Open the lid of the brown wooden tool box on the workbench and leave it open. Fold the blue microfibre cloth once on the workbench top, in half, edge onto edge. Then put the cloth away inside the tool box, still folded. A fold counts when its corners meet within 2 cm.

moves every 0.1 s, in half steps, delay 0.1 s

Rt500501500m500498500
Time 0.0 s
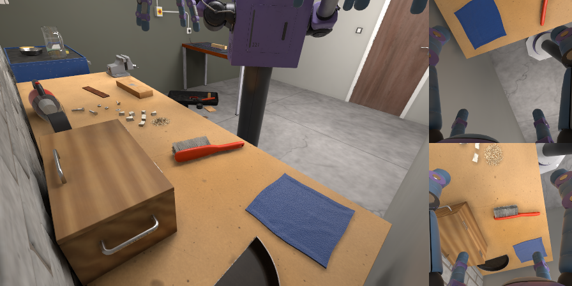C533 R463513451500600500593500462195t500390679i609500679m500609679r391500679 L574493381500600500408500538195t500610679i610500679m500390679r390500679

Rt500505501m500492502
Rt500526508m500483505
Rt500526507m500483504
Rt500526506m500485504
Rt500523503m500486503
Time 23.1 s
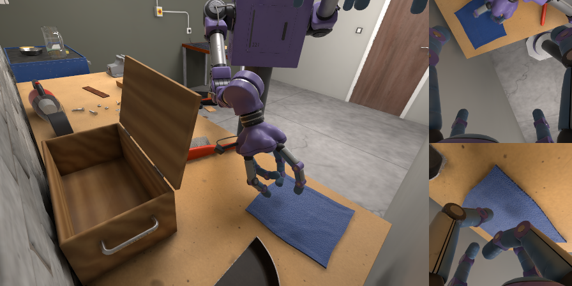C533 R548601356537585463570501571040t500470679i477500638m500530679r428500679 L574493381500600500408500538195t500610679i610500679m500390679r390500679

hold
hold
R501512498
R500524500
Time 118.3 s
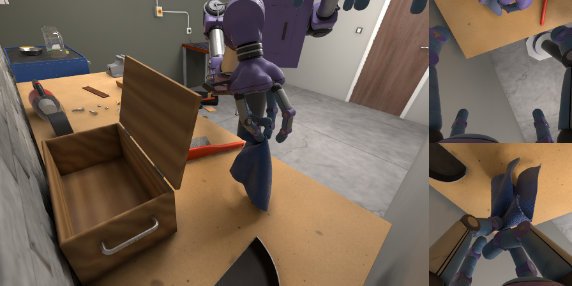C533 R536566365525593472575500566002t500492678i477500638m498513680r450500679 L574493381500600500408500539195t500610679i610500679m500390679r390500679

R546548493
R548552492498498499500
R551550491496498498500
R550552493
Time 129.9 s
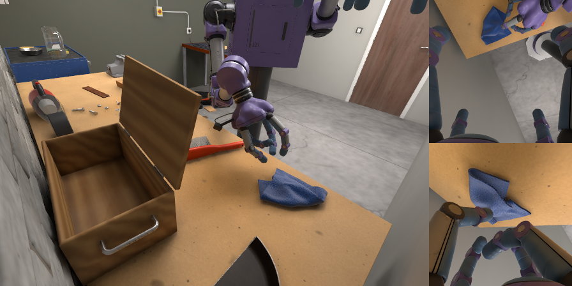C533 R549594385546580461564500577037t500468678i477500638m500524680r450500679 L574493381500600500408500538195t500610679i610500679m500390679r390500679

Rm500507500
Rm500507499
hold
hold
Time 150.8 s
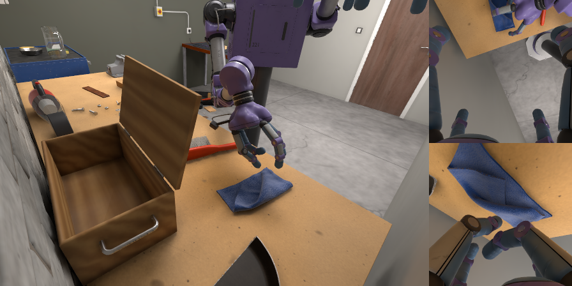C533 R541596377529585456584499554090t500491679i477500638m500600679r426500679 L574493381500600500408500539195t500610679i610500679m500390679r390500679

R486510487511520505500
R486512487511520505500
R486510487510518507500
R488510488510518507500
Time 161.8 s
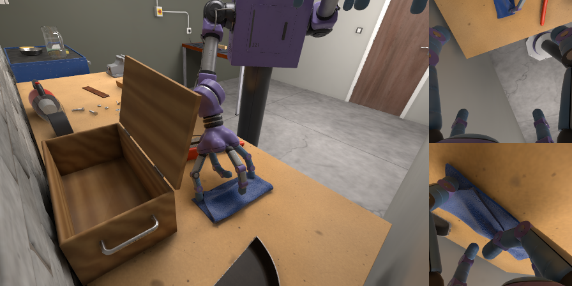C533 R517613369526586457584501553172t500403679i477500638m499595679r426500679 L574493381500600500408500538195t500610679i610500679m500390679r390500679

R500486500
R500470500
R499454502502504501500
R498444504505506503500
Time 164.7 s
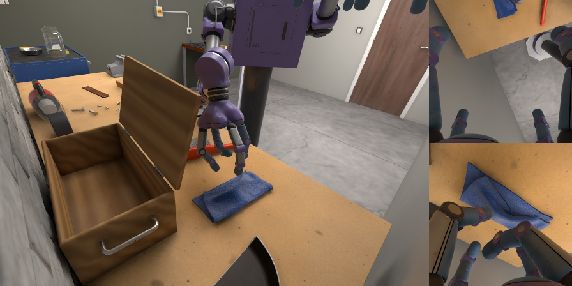C533 R516594371517591463591500541052t500468679i477500638m500539680r432500679 L574493381500600500408500538195t500610679i610500679m500390679r390500679

R546524511503516499500m500495499
R554530513502518501500
R557534512504518502500
R550534511504516502500
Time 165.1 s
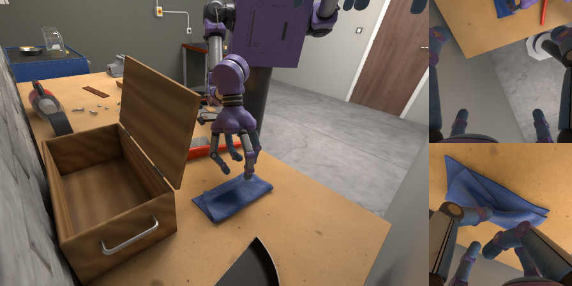C533 R525600373512592463595500531045t500468679i477500638m500533679r432500679 L574493381500600500408500538195t500610679i610500679m500390679r390500679

R536530508502512501500
R522530506500508500500
R510528503500504500500
R504526500
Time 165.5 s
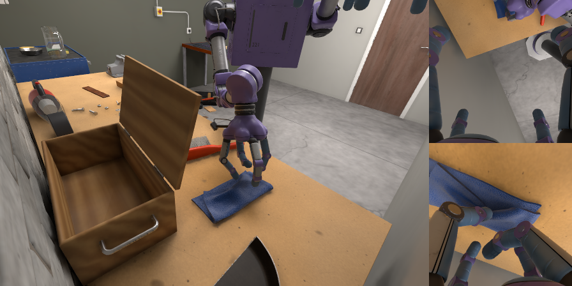C533 R532606375509593464597499523045t500468679i477500638m500533679r432500679 L574493381500600500408500538195t500610679i610500679m500390679r390500679

R502526501
R502520501
R500510500
hold
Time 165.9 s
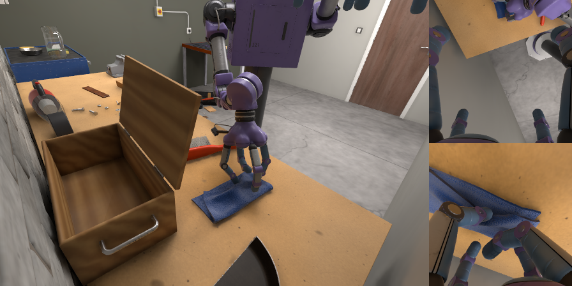C533 R532611375509593464597500523045t500468679i477500638m500533679r432500679 L574493381500600500408500538195t500610679i610500679m500390679r390500679

hold
hold
Rt500511501m500493501
hold
Rt500511501m500493501
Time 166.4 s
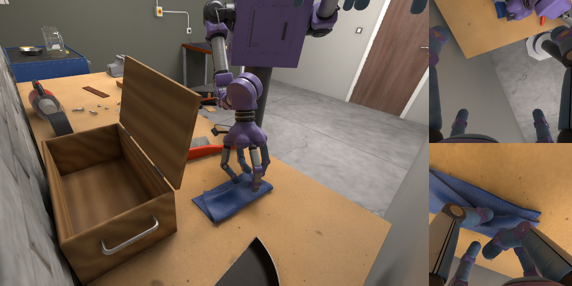C533 R532611375509593464597500523037t500473680i477500638m500530680r432500679 L574493381500600500408500538195t500610679i610500679m500390679r390500679

Rt500511499m500493500
Rt500513497m500493500
Rt500516495m500493500
Rm500492499
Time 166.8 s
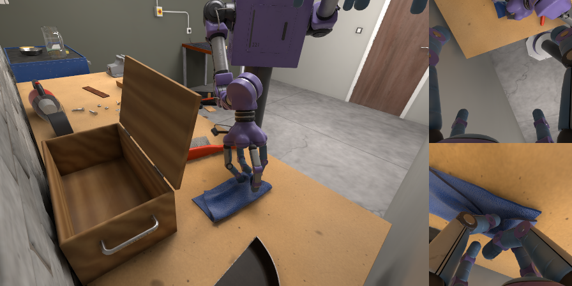C533 R532611375509593464597500523014t500488678i477500638m500522681r432500679 L574493381500600500408500538195t500610679i610500679m500390679r390500679

Rm500490497
Rm500488496
Rm500488495
Rm500487494
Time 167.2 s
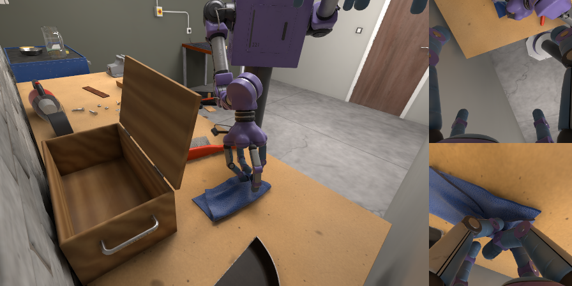C533 R532611375509593464597500523004t500494677i477500638m500518681r432500679 L574493381500600500408500538195t500610679i610500679m500390679r390500679

Rm500486493
hold
R500498500
R499494502500496500500
R501490503498492499500
R499488502497490501500
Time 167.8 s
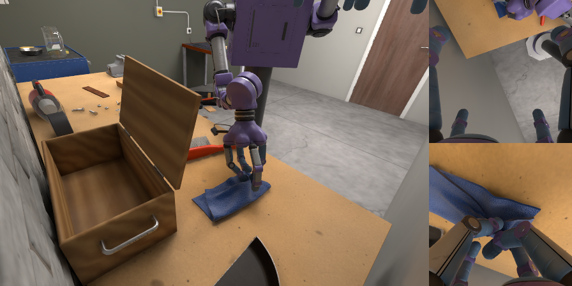C533 R532610375510593463597500525003t500493677i477500638m500516681r432500679 L574493381500600500408500538195t500610679i610500679m500390679r390500679

R499488502498490499500
R500486500498490499500
R500486500498490499500
R501486503498490499500
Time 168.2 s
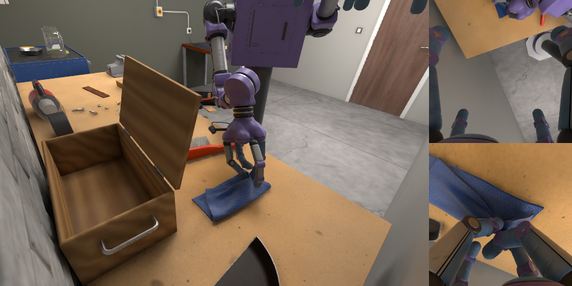C533 R532607375513592463595500532003t500493677i477500638m500516681r432500679 L574493381500600500408499538195t500610679i610500679m500390679r390500679

R499488502498490499500
R499490502498490499500
R500492500
hold
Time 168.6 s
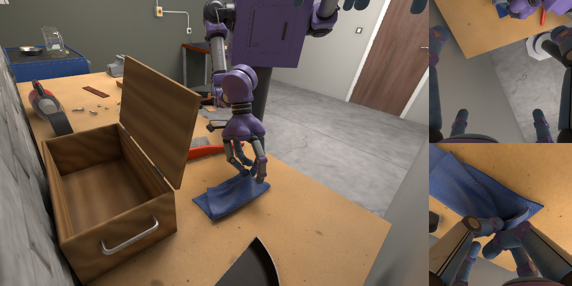C533 R532605376516591462592500539003t500493677i477500638m499516681r432500679 L574493381500600500408499538195t500610679i610500679m500390679r390500679

R500498500
R500500500500498500500
hold
hold
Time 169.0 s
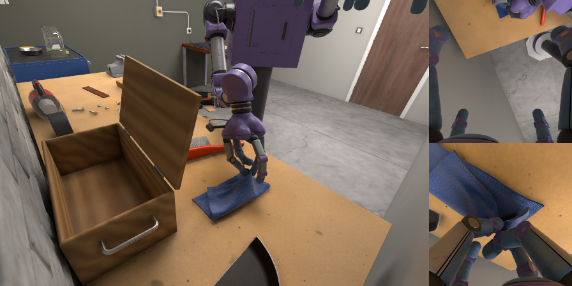C533 R532605376516591462592500539003t500493677i477500638m499516681r432500679 L574493381500600500408500538195t500610679i610500679m500390679r390500679

R496500498500498500500
R491502496498494499500
R487504494496490498500
R486504493496490498500
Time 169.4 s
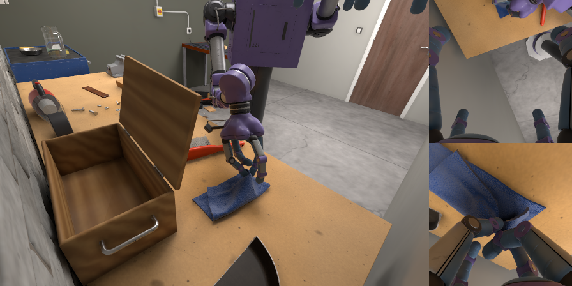C533 R531605375517591462591500542003t500493677i477500638m499516681r432500679 L574493381500600500408499538195t500610679i610500679m500390679r390500679

R487504494497490496500
R488506497497490496500
R495512502496490498500
R501514507496492498500
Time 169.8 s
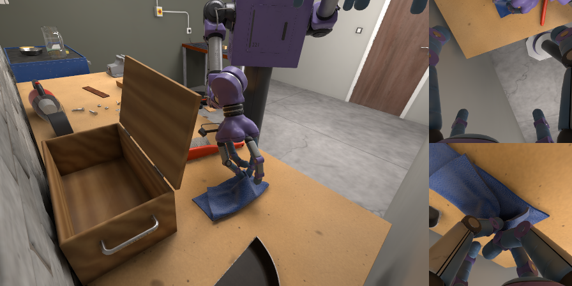C533 R529606374522590462587500549003t500493677i477500638m499516681r432500679 L574493381500600500408499538195t500610679i610500679m500390679r390500679

R506516510496492498500
R510518511496492498500
R509518513
R510514511498498499500
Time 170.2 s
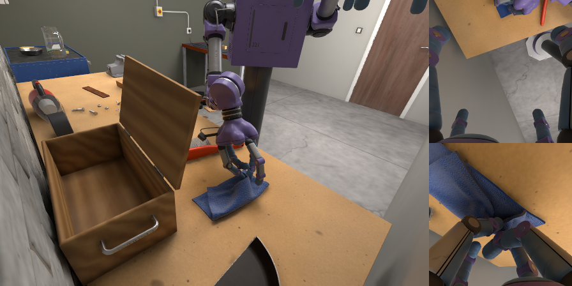C533 R531610376525589461584500554003t500493677i477500638m499516681r432500679 L574493381500600500408499538195t500610679i610500679m500390679r390500679

hold
hold
R500500500
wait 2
Rt500491500m501507501
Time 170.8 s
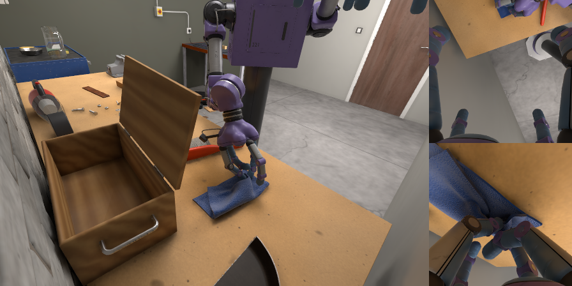C533 R532611377525588460584500554003t500493677i477500638m499516681r432500679 L574493381500600500408500538195t500610679i610500679m500390679r390500679

hold
Rt500491500
Rt500490499m500507500
Rt500490499m500507500
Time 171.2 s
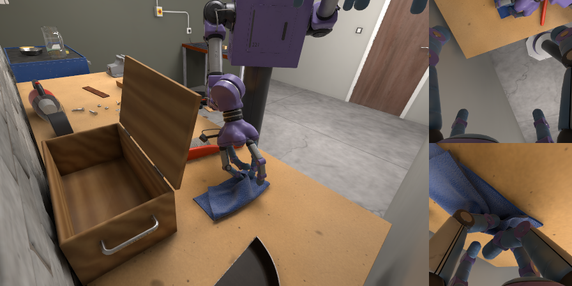C533 R532611377525588460584500554018t500484677i477500638m500522681r432500679 L574493381500600500408500538195t500610679i610500679m500390679r390500679

Rt500490499m500507500
Rt500486502m500507500
Rt500484503m500507500
Rt500483503m500507500
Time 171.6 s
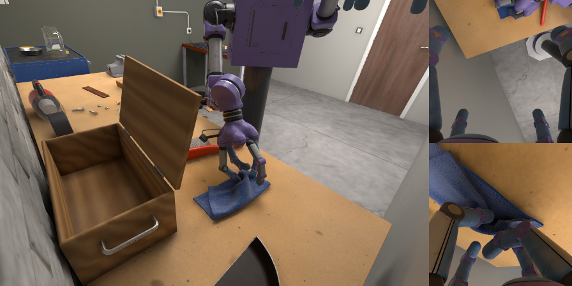C533 R532611377525588461584500554040t500469677i477500638m500529681r432500679 L574493381500600500408500538195t500610679i610500679m500390679r390500679

Rm500507499
Rm500507499
Rm500507499
Rm500506499
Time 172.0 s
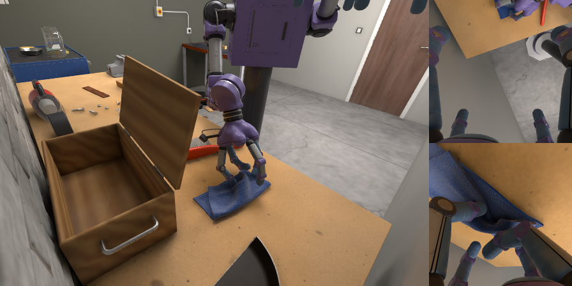C533 R532611377525588460584500554062t500455679i477500638m500537680r432500679 L574493381500600500408500538195t500610679i610500679m500390679r390500679

R500494500
R500480500
R498464499
R495452497m500501500
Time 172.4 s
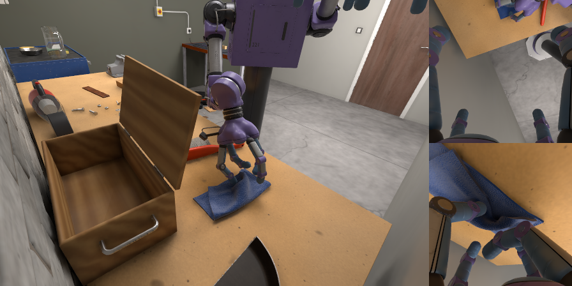C533 R532608377525588460584500554067t500455679i477500638m500542679r432500679 L574493381500600500408500538195t500610679i610500679m500390679r390500679

R483450490502500501500
R467456482504502502500
R452468475504504502500
R443482471504506502500
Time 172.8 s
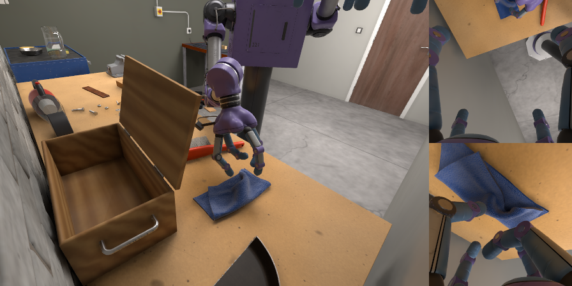C533 R527599375524589461585500553067t500455679i477500638m500542679r432500679 L574493381500600500408499538195t500610679i610500679m500390679r390500679

R448490470
R459494478502504501500
R473496487
R489498495
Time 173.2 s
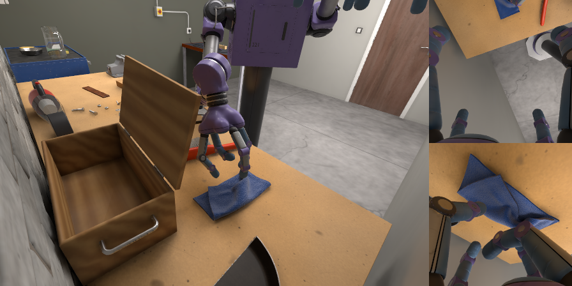C533 R517596370522590462586500550067t500455679i477500638m500542679r432500679 L574493381500600500408500538195t500610679i610500679m500390679r390500679

hold
hold
R500500500
Rt500510500m500510500
Rm500516503
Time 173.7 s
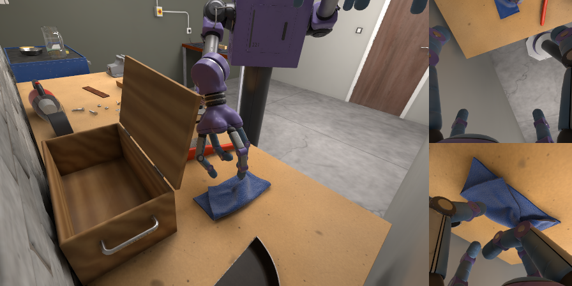C533 R516596369522590462586500550067t500455679i477500638m500542679r432500679 L574493381500600500408500538195t500610679i610500679m500390679r390500679

Rm500516503
Rm500516502
Rm500517501
Rm500517501
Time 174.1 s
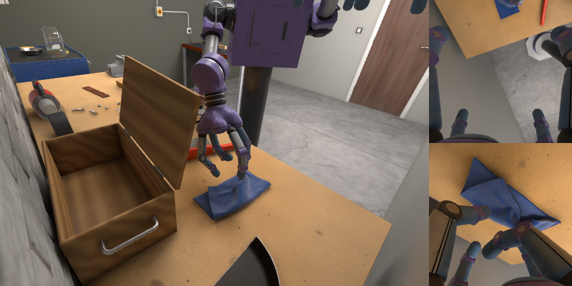C533 R516596369522590462586500550075t500465679i477500638m500559682r432500679 L574493381500600500408500538195t500610679i610500679m500390679r390500679

Rm500517500
Rm500516499
Rm500514498
Rm500513498
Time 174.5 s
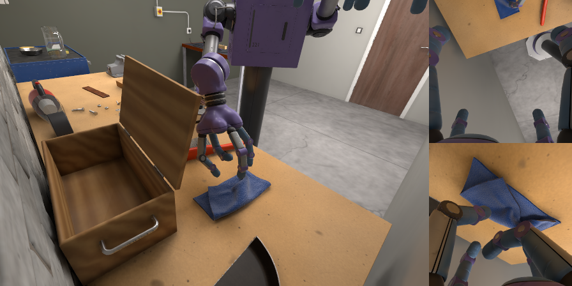C533 R516596369522590462586500550095t500465679i477500638m500580682r432500679 L574493381500600500408500538195t500610679i610500679m500390679r390500679

Rm500511498
Rm500507498
hold
hold
